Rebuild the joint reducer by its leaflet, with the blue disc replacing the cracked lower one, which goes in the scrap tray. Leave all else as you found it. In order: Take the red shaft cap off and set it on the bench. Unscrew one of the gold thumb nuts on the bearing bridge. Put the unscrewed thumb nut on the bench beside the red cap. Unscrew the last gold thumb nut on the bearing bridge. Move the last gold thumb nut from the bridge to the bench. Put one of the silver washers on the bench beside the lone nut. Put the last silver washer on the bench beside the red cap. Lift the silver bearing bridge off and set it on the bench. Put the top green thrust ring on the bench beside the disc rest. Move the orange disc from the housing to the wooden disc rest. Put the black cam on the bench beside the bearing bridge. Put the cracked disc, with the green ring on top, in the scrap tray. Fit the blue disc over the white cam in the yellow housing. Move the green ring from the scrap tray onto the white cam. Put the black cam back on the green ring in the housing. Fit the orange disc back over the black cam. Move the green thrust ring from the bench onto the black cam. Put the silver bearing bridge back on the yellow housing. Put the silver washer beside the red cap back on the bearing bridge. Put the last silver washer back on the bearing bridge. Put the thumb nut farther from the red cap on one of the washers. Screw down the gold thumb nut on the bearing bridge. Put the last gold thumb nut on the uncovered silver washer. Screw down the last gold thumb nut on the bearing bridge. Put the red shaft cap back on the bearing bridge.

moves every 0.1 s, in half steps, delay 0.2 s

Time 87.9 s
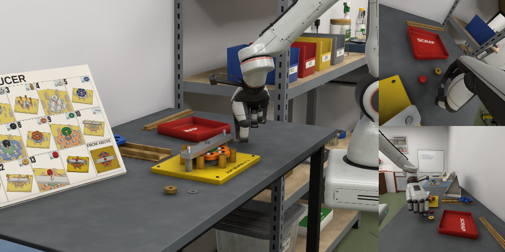C514 R538625697500600499498501600006t524547655i525584656m509564589r485560580l469559573e621493656

hold
hold
Rt500503499i500497499
R500498500t499500500i500499500
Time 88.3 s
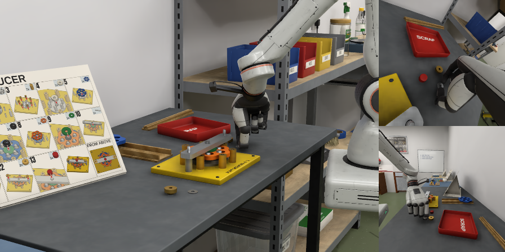C514 R538628698500600500499500600006t524547655i525584656m509564589r485560580l469559573e618493656

Rt500499500i500501500
Rt500498500i500502500
Rt501497500i500504500m500500501r500500501l500500501
Rt500498500m500499507r500497504l500500504
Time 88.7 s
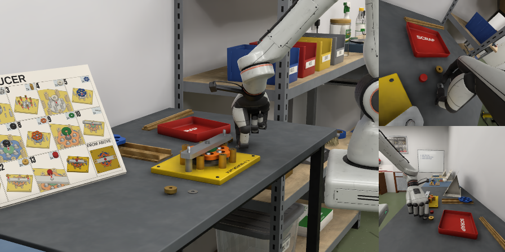C514 R538628697500600500499500600007t524546655i525584656m509564589r485560580l469559573e618493656

R500496502i499502500m500497510r500498508l500499505
R500478498t500494500i499507500m500498511l501498505
R497456492500498500500t500491500i499510500m500500508r500500504l501499503
R488440477500486500500m500500503r500500503l501497505
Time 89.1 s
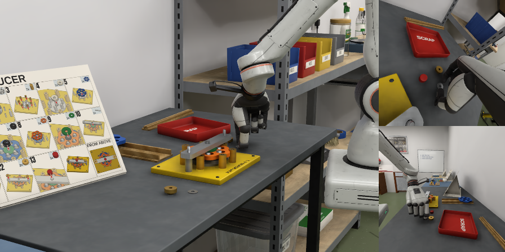C514 R538627698500600500499500600010t524544655i525588656m509561598r486557586l469558577e618493656

R479436459500472500500m500500503r500500503
R472438450500462498500t500499500r500500503l501499504
R470446446498462498500r500500503
R468454446498464500500
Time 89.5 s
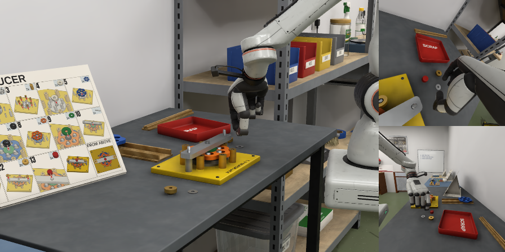C514 R535615691500600501485499599023t524535655i524598656m509561604r486557591l469555583e629493655

R470462448498466500500r500500502
R470472446498466500500r500500501
R470482444496464500500
R470488446496462500500
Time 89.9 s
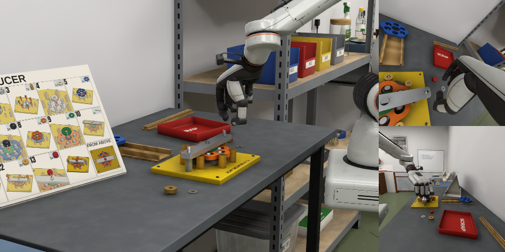C514 R528605680500600501459499591023t524535655i524598656m509561605r486557594l470556584e637493656

R470490446498462500500
R470492444498464500500
R470492446498464500500
R470492448496464502500
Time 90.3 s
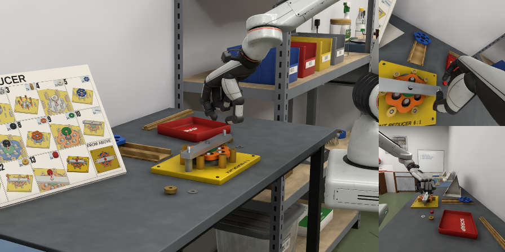C514 R521602667501600501436499576023t524535655i524598656m509561605r486557594l470556584e639494657

R472492448496464502500
R477494454498468500500
R479498463498474500500
R486516479496486502500
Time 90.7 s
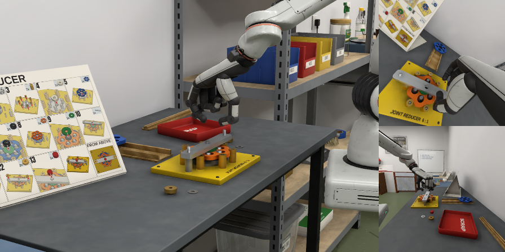C514 R515601656501600501418500557023t524535655i524598656m509561605r486557594l470556584e638493658

R495530490496494502500
R500526498
hold
hold
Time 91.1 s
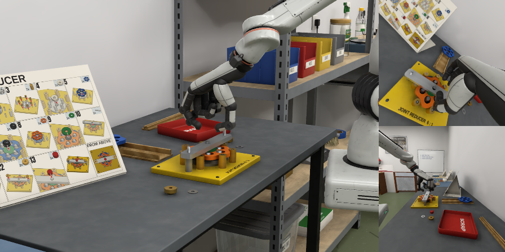C514 R513604651500600500413500548023t524535655i524598656m509561605r486557594l470556584e634493657

hold
hold
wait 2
R500514498
R498528494
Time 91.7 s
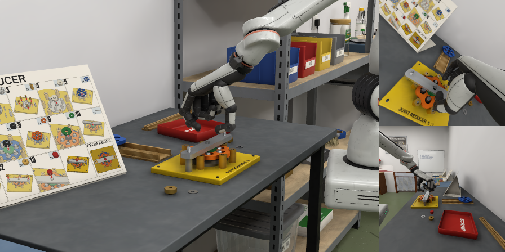C514 R513605652500600500413500549023t524535655i524598656m509561605r486557594l470556584e634493657

R498538494
R498536494
R500530498
R500520500
